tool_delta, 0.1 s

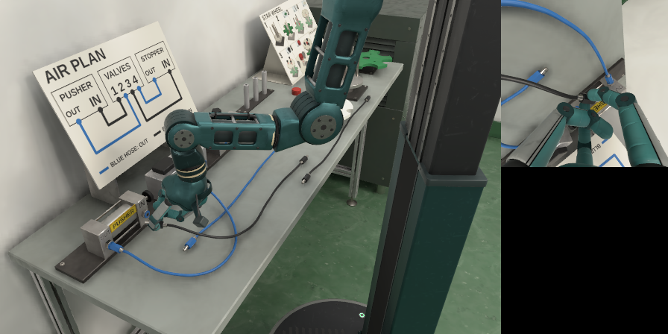R -213 623 716, -57 82 3, -82 -57 4, 22, tips 0 29 106, 13 7 150, -12 7 150. Base. Camera 1534, -2 56 83, 100 3 0

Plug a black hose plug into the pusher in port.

R462496508507484523485t500500500i483490489m517490488 B500500500
